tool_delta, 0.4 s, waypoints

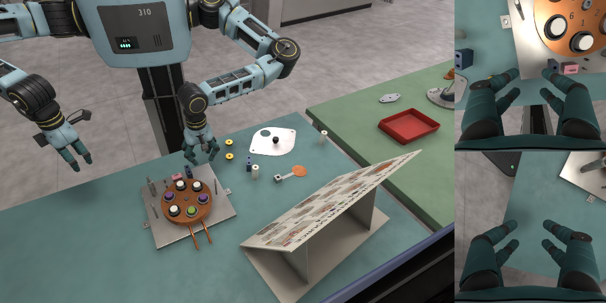R -446 526 487, 0 100 0, 74 0 -67, 38, tips 18 -27 131, 19 27 131, -19 28 131, -19 -27 131. L -103 604 561, 1 100 0, -95 0 -32, 34, tips 19 25 131, 19 -25 130, -19 -25 131, -19 25 131. Base. Camera 1555, -2 72 69, 100 3 0

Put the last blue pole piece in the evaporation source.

R501501500500500500501i500501500m500500500r500500500 L500351527500500540501t500501500i500499501m500500500r500501500 B500500500
